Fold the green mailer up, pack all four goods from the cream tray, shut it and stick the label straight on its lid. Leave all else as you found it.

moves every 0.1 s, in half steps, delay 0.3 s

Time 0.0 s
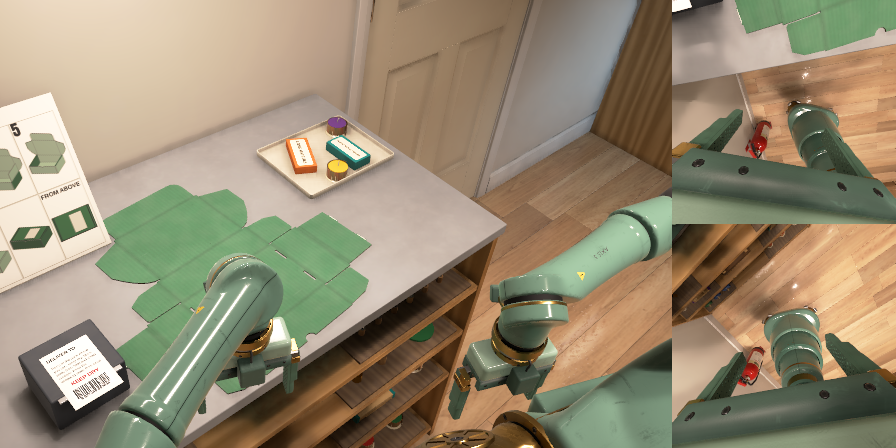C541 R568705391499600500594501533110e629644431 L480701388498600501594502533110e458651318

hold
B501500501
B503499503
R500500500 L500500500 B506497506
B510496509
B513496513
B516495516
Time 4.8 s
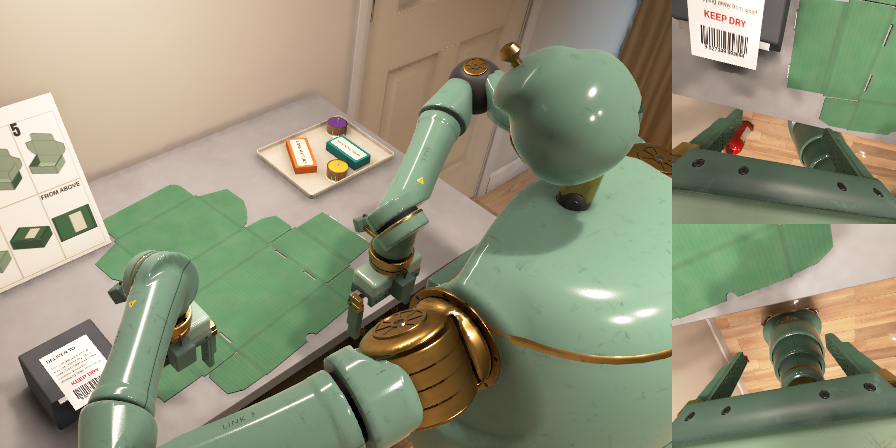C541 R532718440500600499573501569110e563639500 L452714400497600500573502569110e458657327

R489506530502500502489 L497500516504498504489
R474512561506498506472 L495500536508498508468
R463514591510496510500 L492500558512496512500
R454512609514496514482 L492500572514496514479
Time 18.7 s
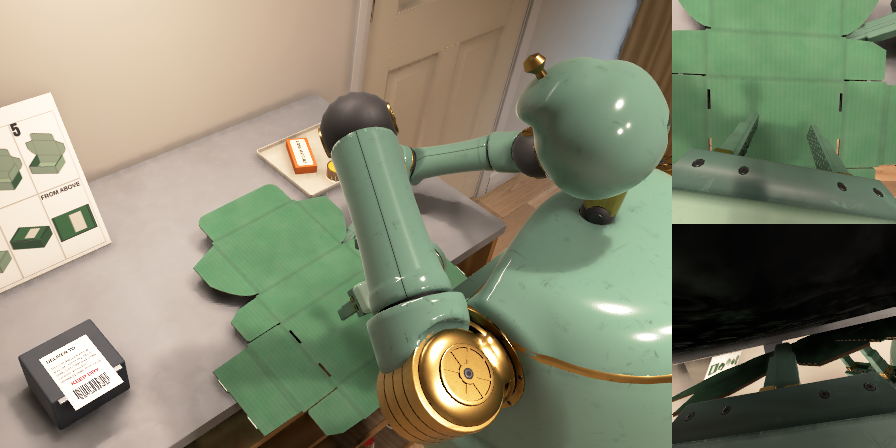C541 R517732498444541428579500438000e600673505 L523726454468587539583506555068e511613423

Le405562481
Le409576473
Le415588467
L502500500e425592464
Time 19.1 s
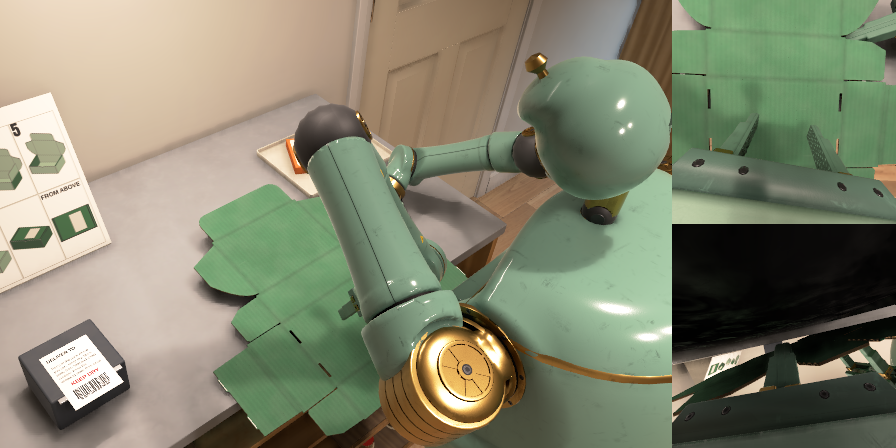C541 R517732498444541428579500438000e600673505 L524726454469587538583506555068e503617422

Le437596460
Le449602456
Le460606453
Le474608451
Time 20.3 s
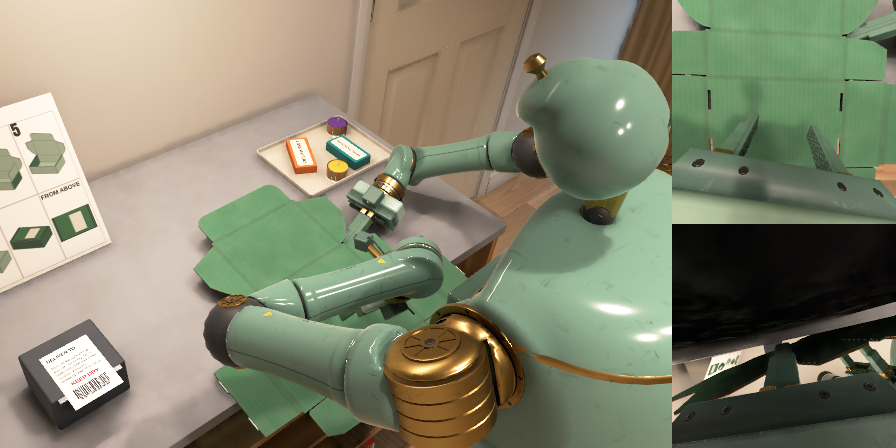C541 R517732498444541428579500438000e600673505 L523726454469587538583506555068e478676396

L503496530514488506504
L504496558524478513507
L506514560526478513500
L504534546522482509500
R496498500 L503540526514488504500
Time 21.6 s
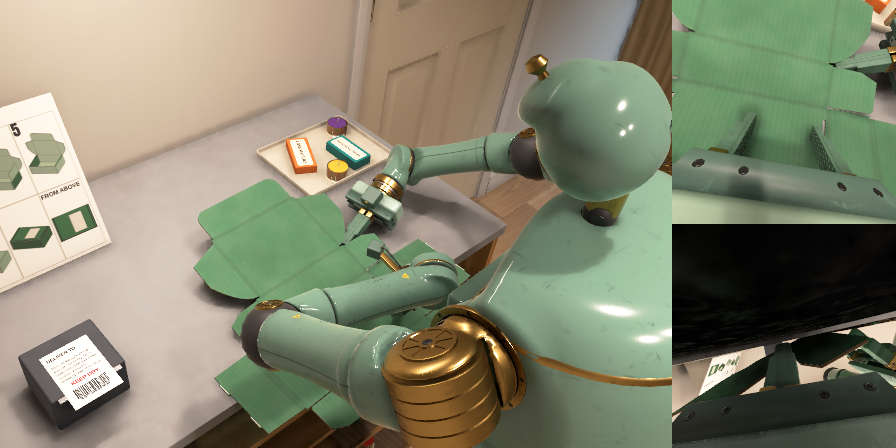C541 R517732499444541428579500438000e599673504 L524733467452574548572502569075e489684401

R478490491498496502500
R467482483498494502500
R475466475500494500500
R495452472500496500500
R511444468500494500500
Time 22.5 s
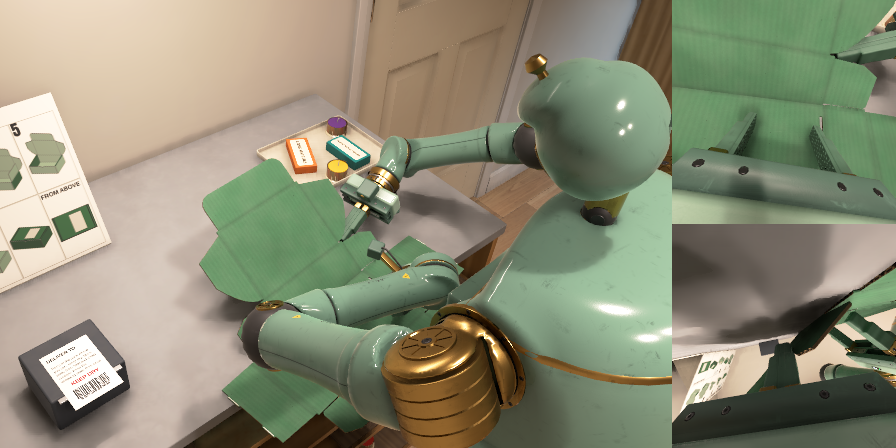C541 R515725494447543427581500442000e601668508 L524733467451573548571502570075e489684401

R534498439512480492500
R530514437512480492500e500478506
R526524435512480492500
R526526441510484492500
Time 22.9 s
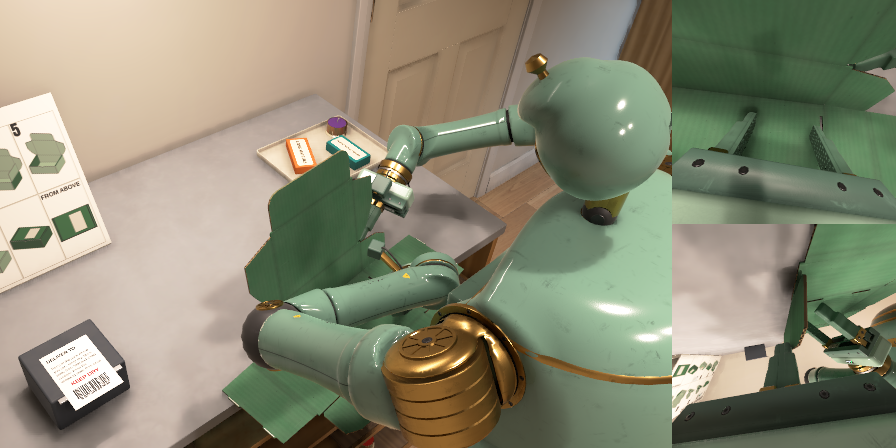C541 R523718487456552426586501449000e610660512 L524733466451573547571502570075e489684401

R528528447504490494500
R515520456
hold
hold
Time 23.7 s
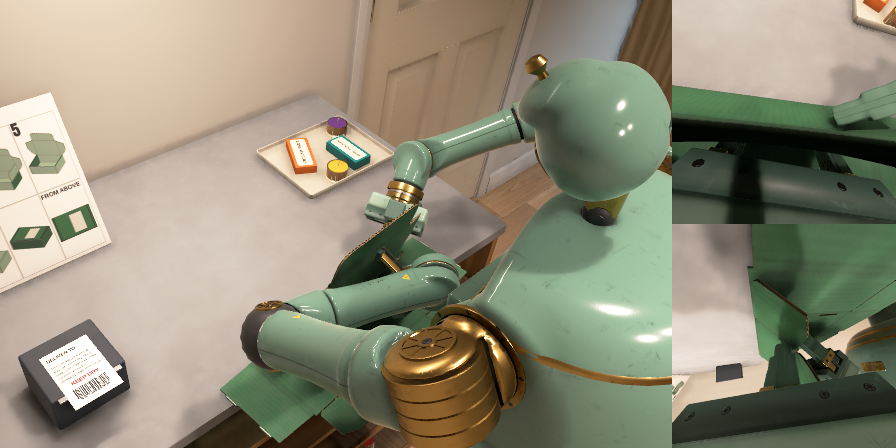C541 R532723475469563428592501462000e612656513 L524733466452574548572502569075e489684401

R444526566472530513500
R452540560473530515500
R463544545482524511500
R477532523490514508500
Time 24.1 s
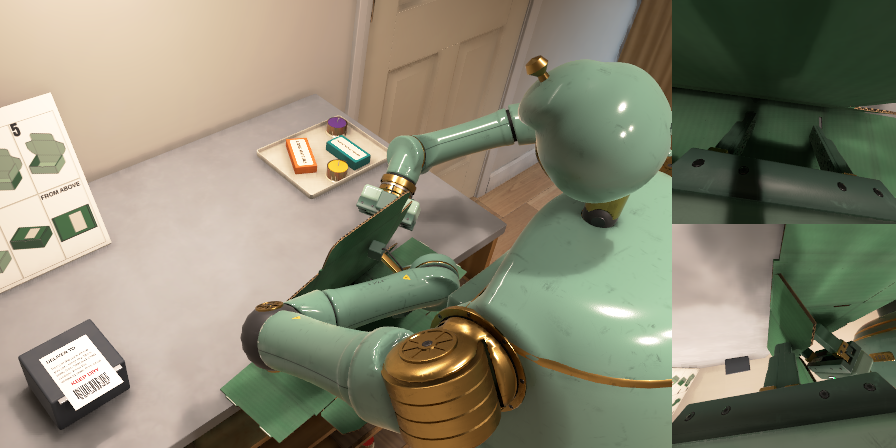C541 R525722480463556425590500456000e609660512 L524733466452574548572502569075e489684401

hold
hold
hold
hold
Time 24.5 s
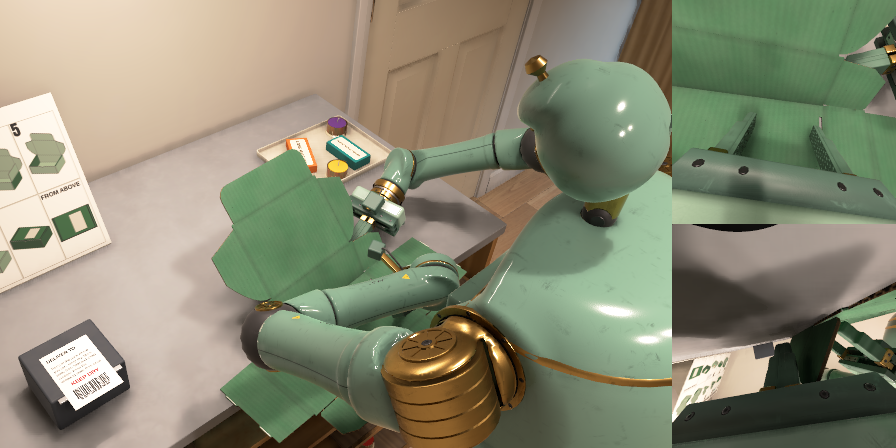C541 R518729490447541426582500442000e604672507 L524733466453574548572502569075e489684401

R498502504
R498502506
hold
hold
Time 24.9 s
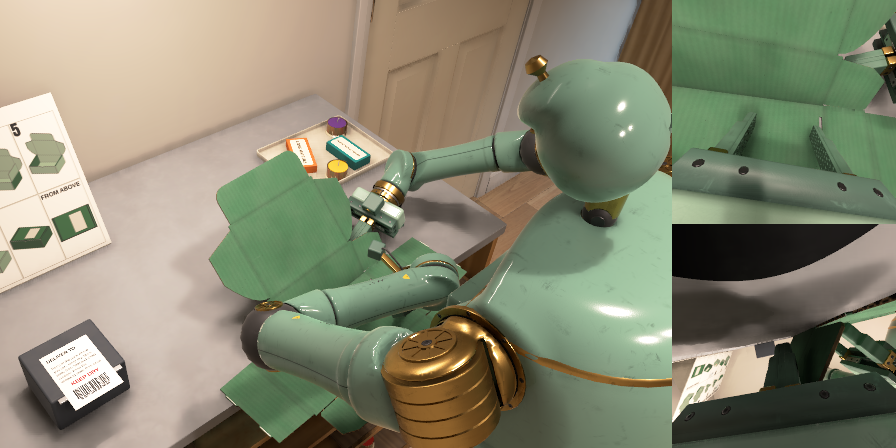C541 R517730490446541426581500441000e604672507 L524733466453574548572502569075e489684401

hold
R504504508502500498500 L502516502
R509504516504500496500 L504512504
R517504527506500494500 L504510508496502498500
R523504535508500494500 L502510514498504498500
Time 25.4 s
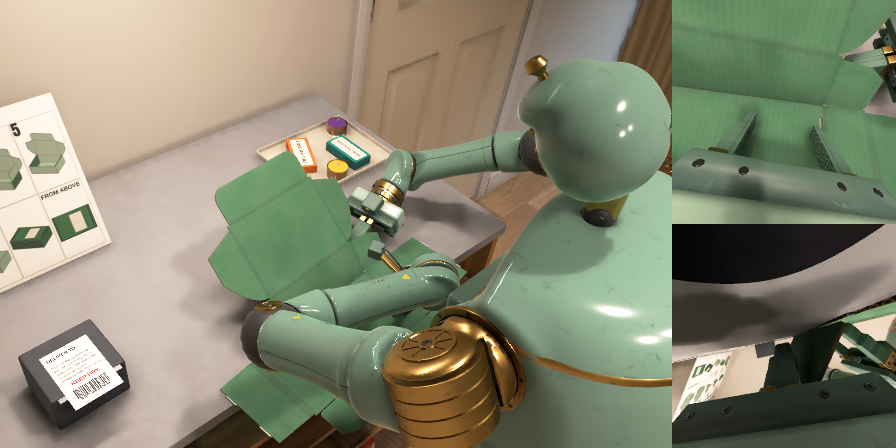C541 R517730490446541426581500441000e603672507 L524733466453574548572502569075e489684401

R526504547510502492500 L499510522498506498500
R526504553510504492500 L497510530498508498500e500482514
R526504555510504492500 L497510534498510500500e500480514
R526504555508504492500 L497510534500510500500e500484512
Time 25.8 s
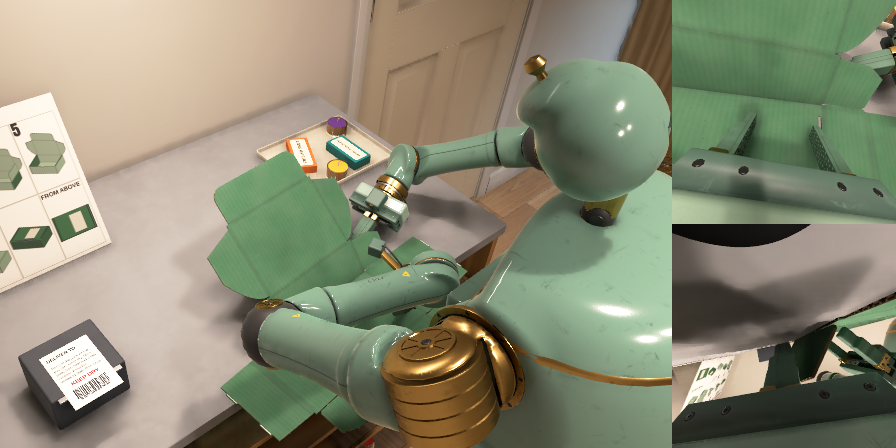C541 R520731495448546428581500441000e605670508 L525733467454575548573501568075e489684402

R524502549506506494500 L495508532498510500500
R523502539506506494500 L493508530498508500500
R515500529 L493508524500506500500
R509500518502502498500 L493508516500504500500
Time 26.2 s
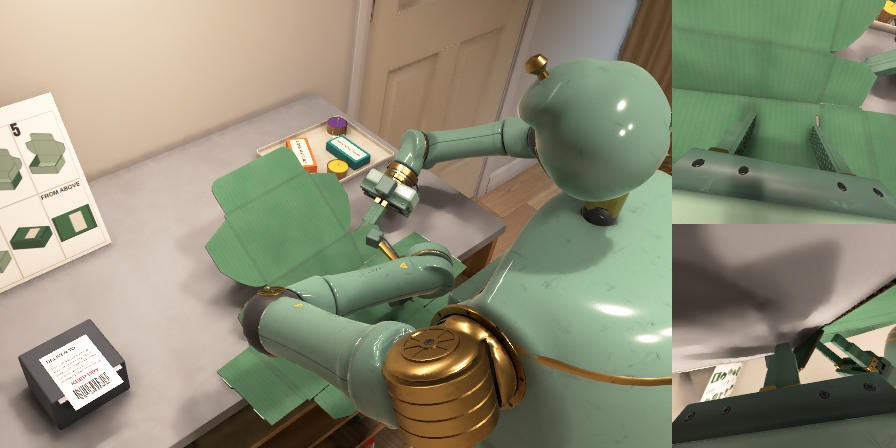C541 R526731506448554433579500439000e607667509 L525733473457575551577502563075e489680405

R504500510 L496508510
hold
hold
hold
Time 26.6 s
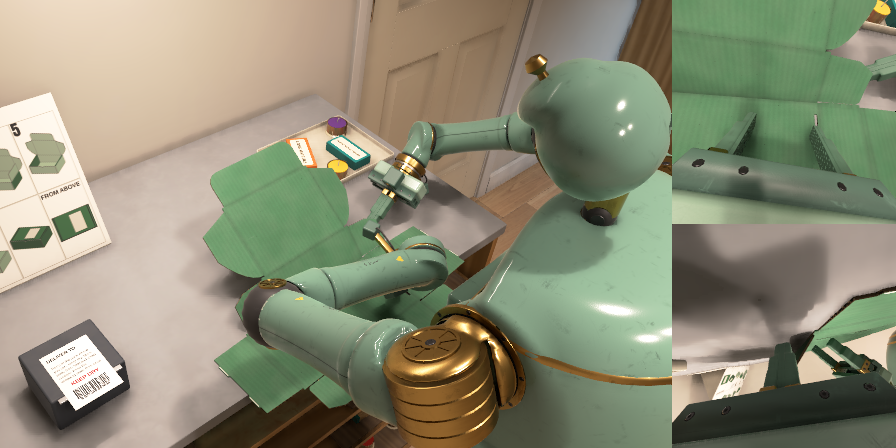C541 R530731513448557436577500437000e608666510 L524733478459575552580502560075e489678406

hold
L498508502
R498500498
hold
R500500500
hold
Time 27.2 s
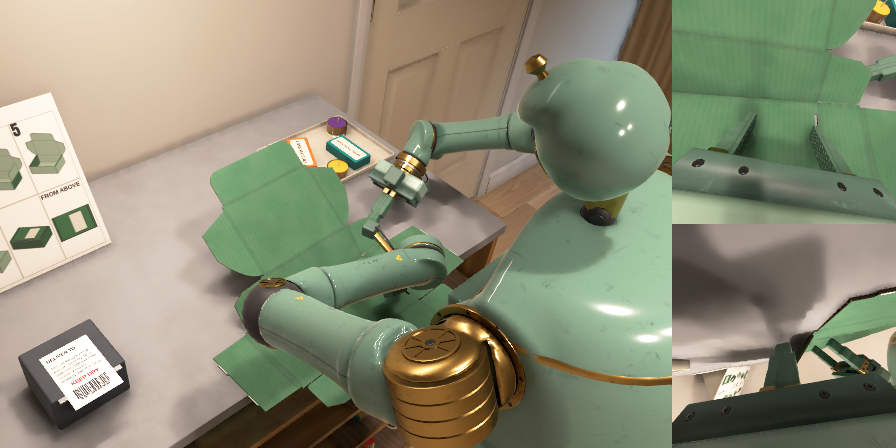C541 R530731513448557437577500436000e608666510 L524733478459575552580502560075e489678406

R500500500
L498506502
L498490502
L498476496498498500500
L503478476500488500500
L507490456500478500500e508516494
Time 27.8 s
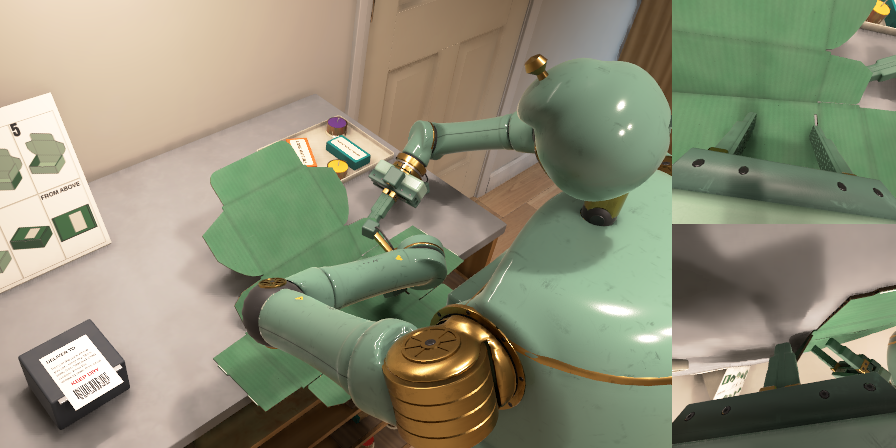C541 R530731513448557437577500436000e609666510 L524733478460575552580502560075e489678406

L508502448500476500500e510522490
R496500496 L505508454500482500500
R475498483492496508500 L503518470500490500500
R449492468482492513500 L502524488
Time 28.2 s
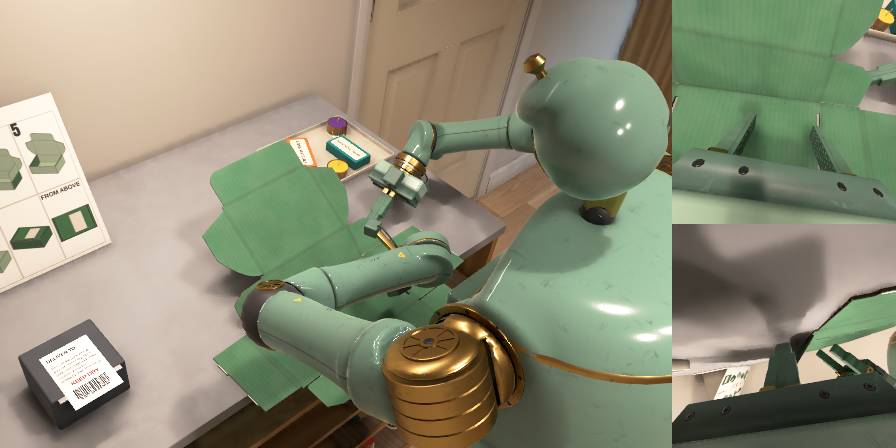C541 R530731513448557437577500436000e609666510 L524730474456575549575502566075e489679405

R433490456479490515500 L500524498
R438488448484490513500 L498520500
R468480447494488504500 L498520498
R502468454508484494500e531458529
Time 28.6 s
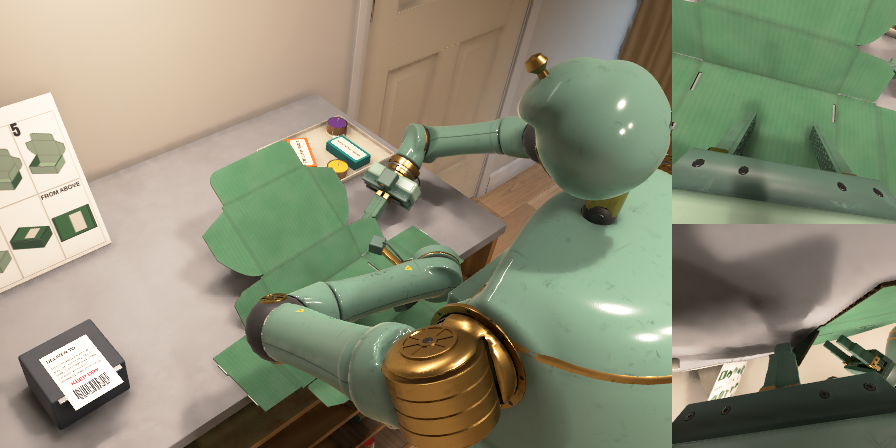C541 R524730510447550432579499439000e602669507 L525733467452575545569501572075e490683403

R530466453516480491500e553438542
R542472443520476489500
R546486439520476489500
R542500441518478491500
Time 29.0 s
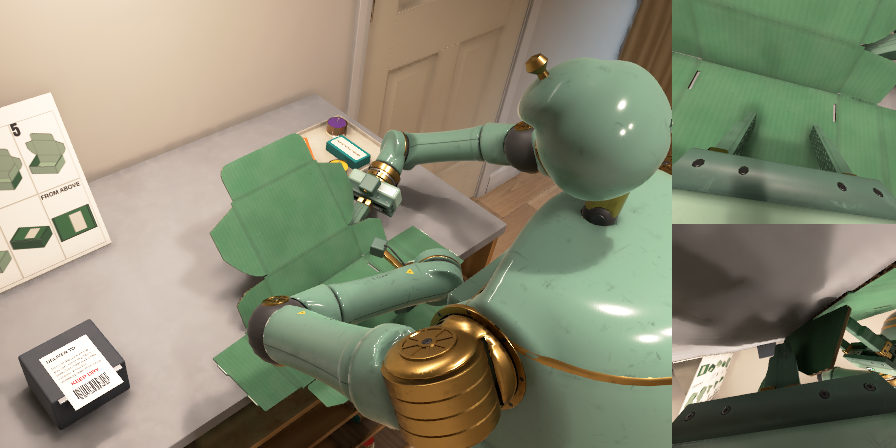C541 R517726499453546425585500447000e597668506 L525733468451574546569502572075e491684403

R536518451510484494500
R529528463
R519524477
R513516482498498496500
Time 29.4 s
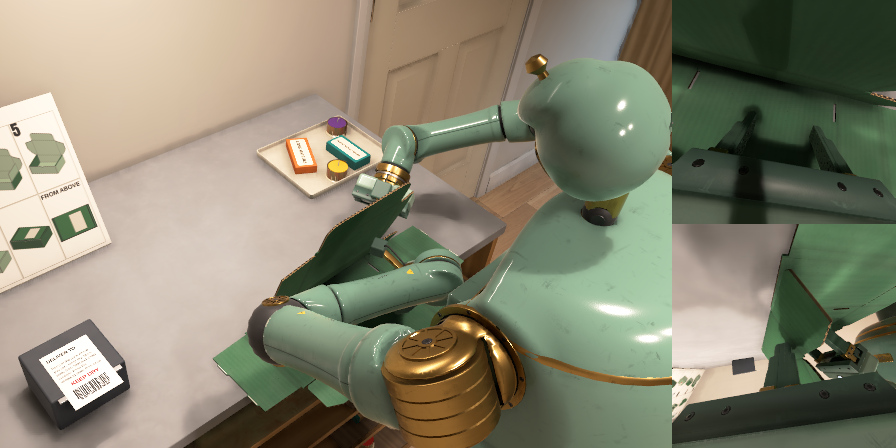C541 R526723487468560427592501461000e606658512 L525733468451574546569502572075e491684403

L496520500
R506510488
R498494498
R488480514496500498500
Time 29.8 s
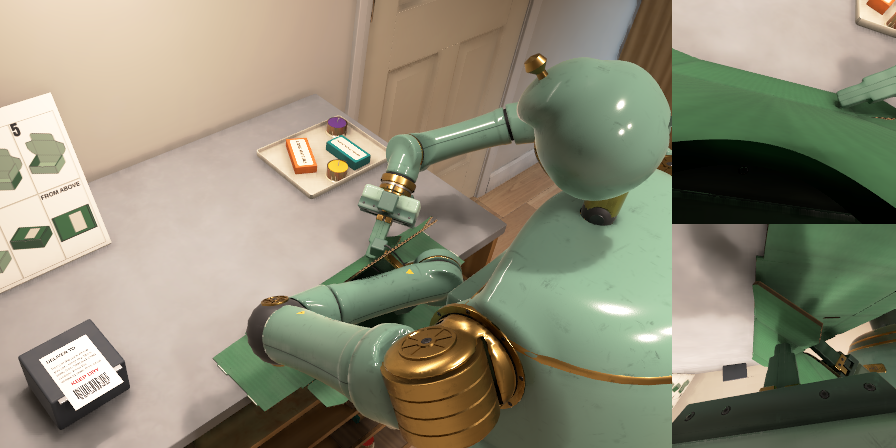C541 R529725483470562428593502463000e608658512 L525733467451574546570502572075e491684403

R473478533490506502500
R460488553482516505500
R454508561478524509500
R454524561476526511500
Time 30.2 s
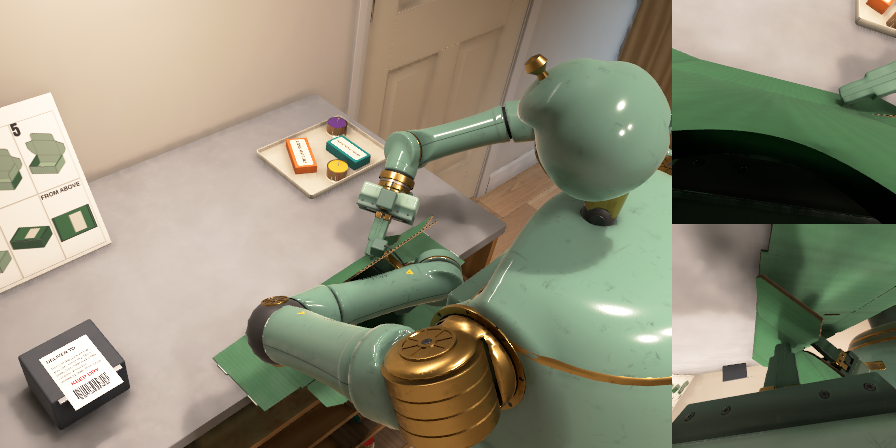C541 R528723484470562427593501463000e607657512 L525733467451574546570502572075e491684403

R460532549480524511500
R469532539486520510500 L496516500
R497524534498514504500 L494490500
R523514537508508496500 L490466496494500496481e484482501
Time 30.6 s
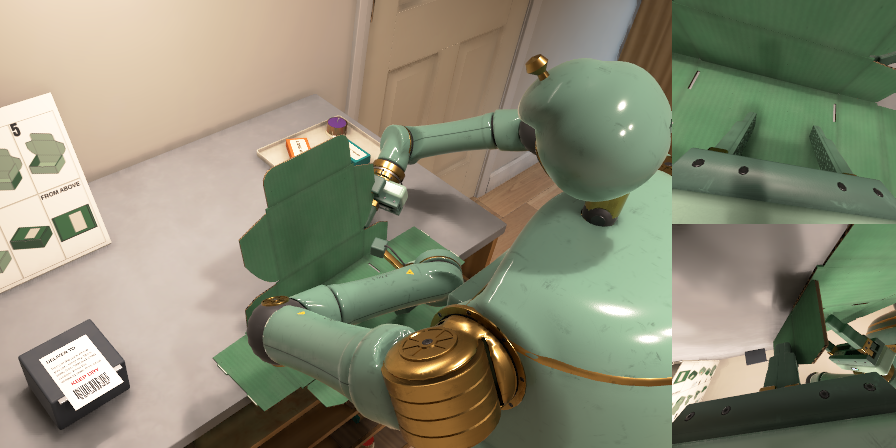C541 R520724495457549424587499450000e600665508 L525733467451574546570502572075e490684403

R541508541514504490500 L478468489486518488500e450462484
R545508539516502489500 L467488479477538479467
R541508537514502488500 L455500469467552471500
R535508533512500490500 L453500464463558467486
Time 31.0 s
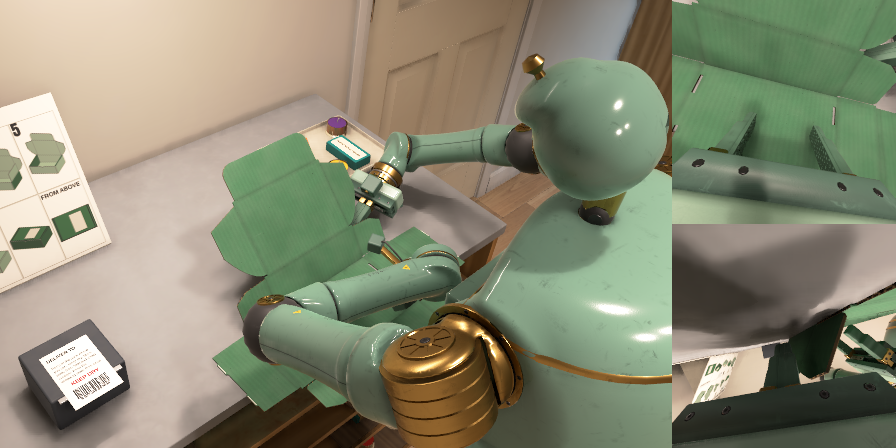C541 R518729503448545427581500442000e598670506 L524730467452576544570502572064e489683403

R523504521 L461504469469552469500
L471512477477540475500
R502502500 L484522487486524486500
L492528496
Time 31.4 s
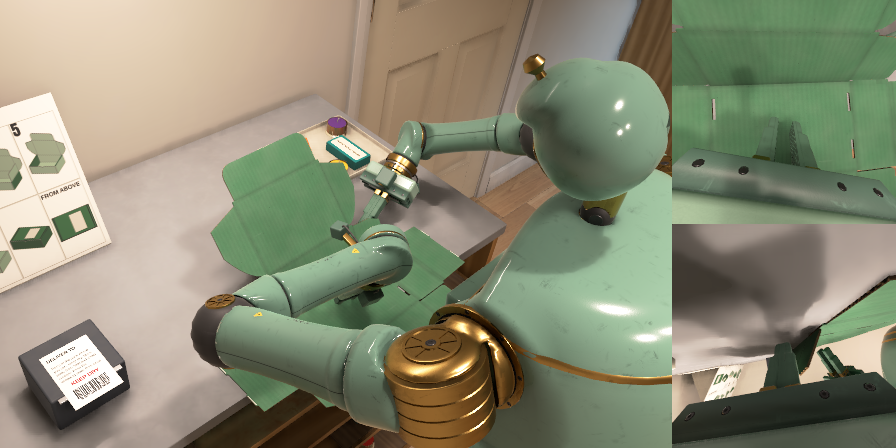C541 R527731511451556433581500441000e603666509 L516729462482591537590500544016e472673391

L498526500
L500518500
L500516500
hold
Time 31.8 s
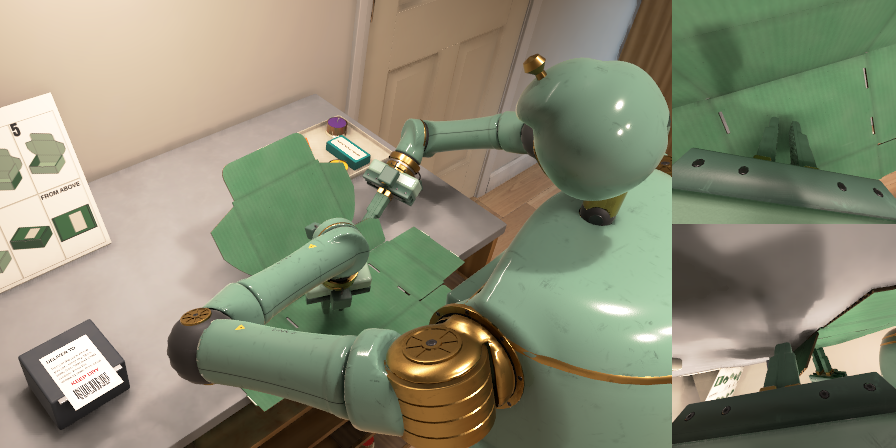C541 R528731512452557434581500441000e603666509 L512734459500596529596493526016e468672385

hold
hold
hold
hold
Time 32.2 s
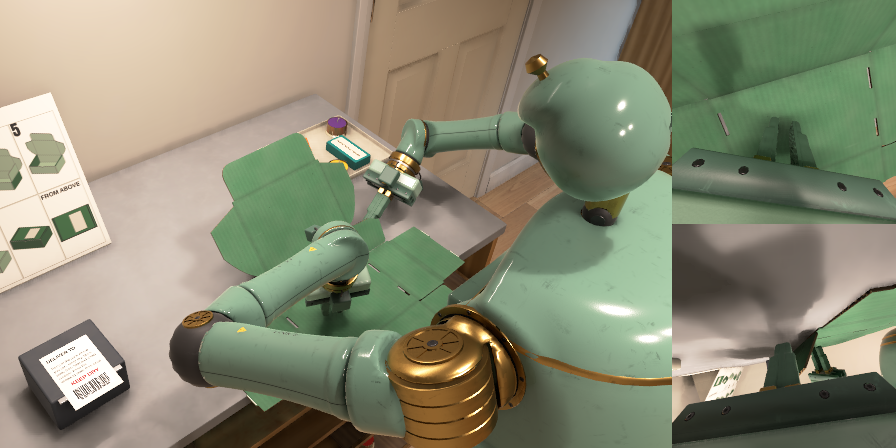C541 R528731512452557434581500441000e603666509 L512734459499596529596493526016e469672385

Re508512496 L500516500
Re512522492
Re510524490
Re508522490
R498500500e508524490
Re508524490
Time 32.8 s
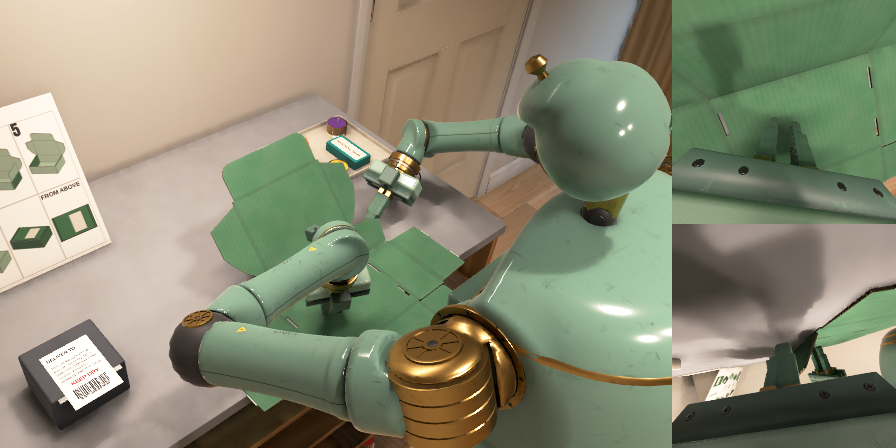C541 R528731512452557434581500441000e605669508 L512734459499596529596493526016e469672385

hold
hold
hold
hold
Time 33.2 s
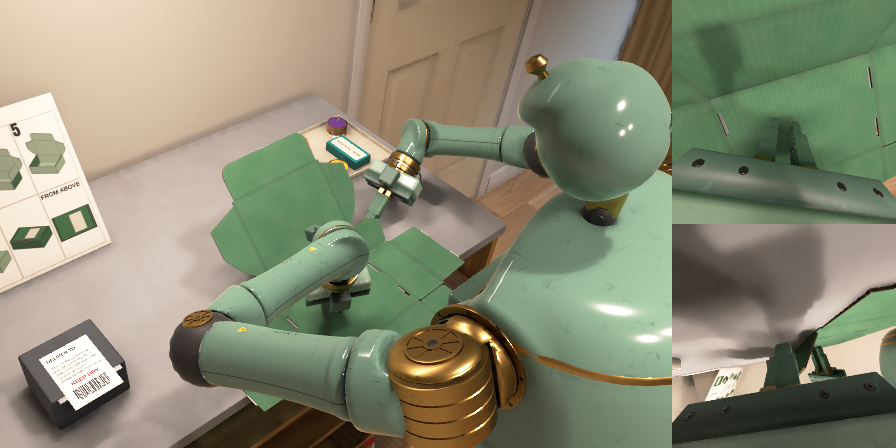C541 R528731512452557434581500441000e606674506 L512734459499596529596493526016e469672385

R517492485502504500500
R533484465502508498500e596506507
R540478449502512498500e608504504
R530476439502514498500
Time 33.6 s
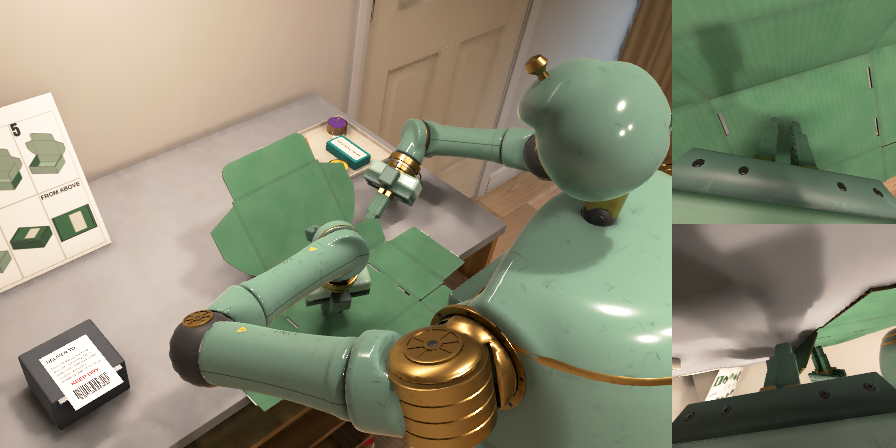C541 R528731512452557434581500441000e606674506 L512734459499596529596493526016e469672385

R512478430502514496500
R494482430502514496500
R478488431504516494500
R464494435506518492500
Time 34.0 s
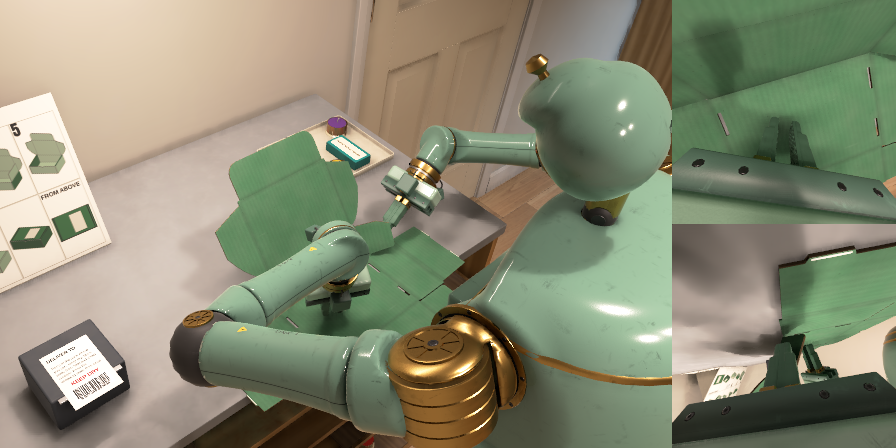C541 R535726500447560440575500433000e627674507 L512734459499596529596493526016e469672385

R448498448506520490500
R435502464508522490500
R435508482508522490500
R442510496506518490500
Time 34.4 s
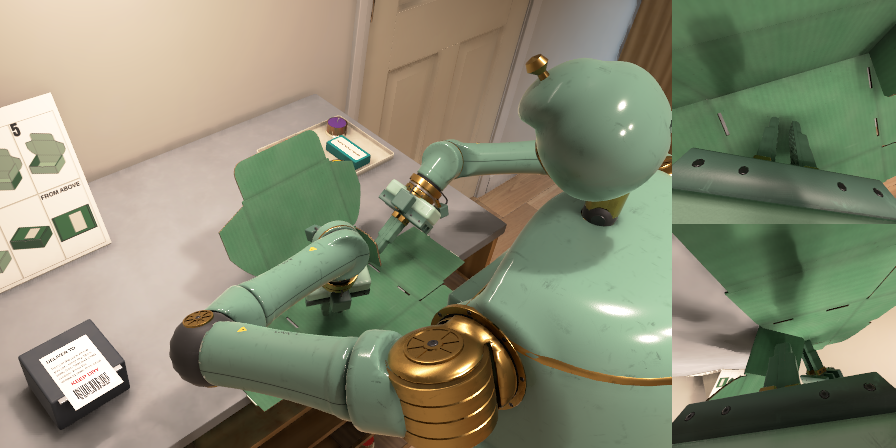C541 R530724486443565450566500425000e632674507 L512734459499596529596493526016e469672385

R466506503504512494500
R492502502500504498500
R528494503498492504500
R556488506494482510500
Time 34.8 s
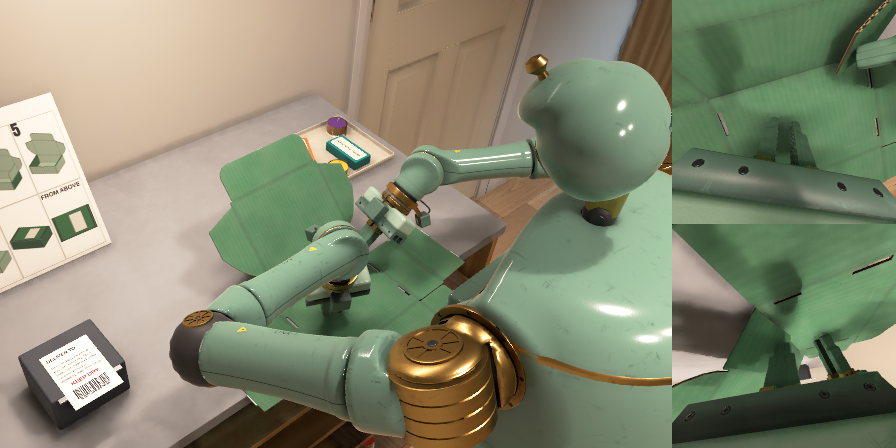C541 R517726483441572462555500416000e622675507 L512734459499596529596493526016e469672385

R571490524490476514500
R577494539483474517500
R593490519473494525500
R608482488463516529500
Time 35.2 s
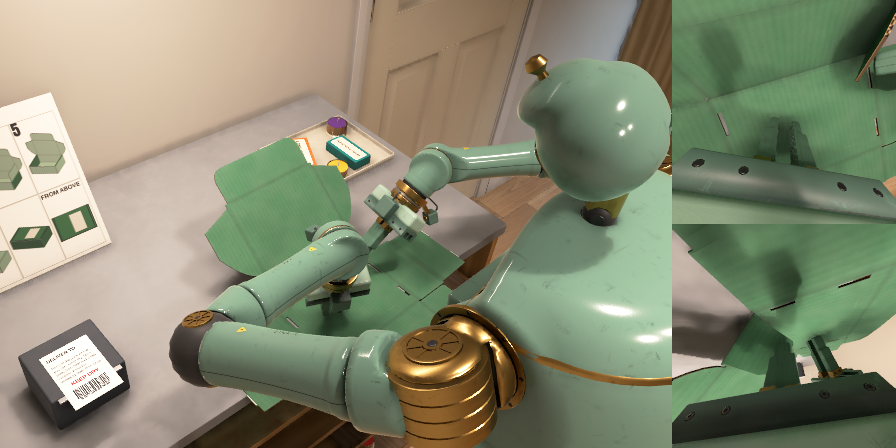C541 R524724484442568456561500420000e626674507 L512734459499596529596493526016e469672385

R612488454461526529500
R600498433463526527500
R591510421465526523500
R587520417469524521500
